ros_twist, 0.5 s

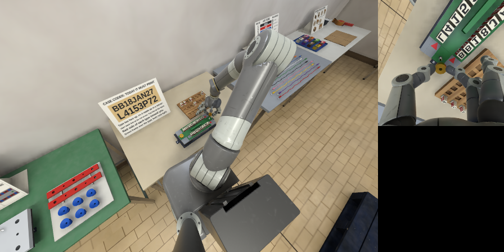R 436 -320 95, 0 0 -100, 73 69 0, 23, tips 0 -25 175, 30 100 175, 0 21 177, -30 100 175. Base. Camera 0 122 873, 46 -26 -85, -50 -87 0

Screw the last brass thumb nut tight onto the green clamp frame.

twist: {linear: {x: -0.010, y: 0.009, z: -0.004}, angular: {x: 0.00, y: 0.00, z: 0.00}}
gripper: {position: 0.009}
thumb: {thumb_x: 0.000, thumb_y: 0.000, thumb_z: 0.000}
index: {index_x: 0.000, index_y: 0.000, index_z: 0.000}
middle: {middle_x: 0.000, middle_y: 0.000, middle_z: 0.000}
ring: {ring_x: 0.000, ring_y: 0.000, ring_z: 0.000}
cmd_vel: {linear: {x: 0.000, y: 0.000}, angular: {z: 0.000}}
